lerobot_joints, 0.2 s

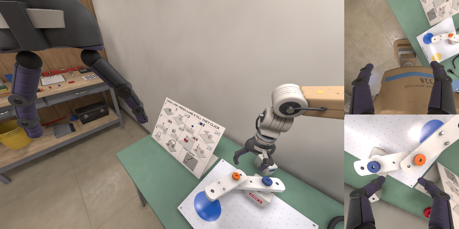R joints 114 59 -124 112 -73 7 80, 339 -400 187, -1 1 -100, 50 87 0, 74, tips 0 -45 146, 0 45 147. L joints 169 -6 -123 81 -64 83 -97, 276 63 546, 0 0 -100, 0 -100 0, 126, tips 0 75 146, 0 -74 147. Torso joints 581. Base. Camera 102 -22 667, 79 -18 -58, -22 -98 0
{"right_j1.pos": 114.0, "right_j2.pos": 59.1, "right_j3.pos": -123.9, "right_j4.pos": 111.6, "right_j5.pos": -73.2, "right_j6.pos": 6.7, "right_j7.pos": 79.9, "right_grip.pos": 59, "right_thumb_x.pos": 0.0, "right_thumb_y.pos": -45.5, "right_thumb_z.pos": 146.2, "right_index_x.pos": 0.0, "right_index_y.pos": 45.1, "right_index_z.pos": 147.0, "left_j1.pos": 169.1, "left_j2.pos": -6.4, "left_j3.pos": -122.8, "left_j4.pos": 81.5, "left_j5.pos": -63.9, "left_j6.pos": 83.2, "left_j7.pos": -96.6, "left_grip.pos": 100, "left_thumb_x.pos": 0.0, "left_thumb_y.pos": 74.6, "left_thumb_z.pos": 146.0, "left_index_x.pos": 0.0, "left_index_y.pos": -74.0, "left_index_z.pos": 146.6, "t1.pos": 580.7, "forward.pos": 0.0, "left.pos": 0.0, "turn_left.pos": 0.0}

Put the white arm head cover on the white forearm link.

{"right_j1.pos": 112.6, "right_j2.pos": 61.4, "right_j3.pos": -126.2, "right_j4.pos": 101.4, "right_j5.pos": -71.8, "right_j6.pos": 6.8, "right_j7.pos": 59.9, "right_grip.pos": 59, "right_thumb_x.pos": 0.0, "right_thumb_y.pos": -46.3, "right_thumb_z.pos": 146.1, "right_index_x.pos": 0.0, "right_index_y.pos": 45.8, "right_index_z.pos": 146.8, "left_j1.pos": 169.2, "left_j2.pos": -6.2, "left_j3.pos": -122.9, "left_j4.pos": 81.7, "left_j5.pos": -63.9, "left_j6.pos": 83.2, "left_j7.pos": -96.6, "left_grip.pos": 100, "left_thumb_x.pos": 0.0, "left_thumb_y.pos": 74.6, "left_thumb_z.pos": 146.0, "left_index_x.pos": 0.0, "left_index_y.pos": -74.0, "left_index_z.pos": 146.6, "t1.pos": 580.7, "forward.pos": -0.2, "left.pos": -0.1, "turn_left.pos": 0.0}
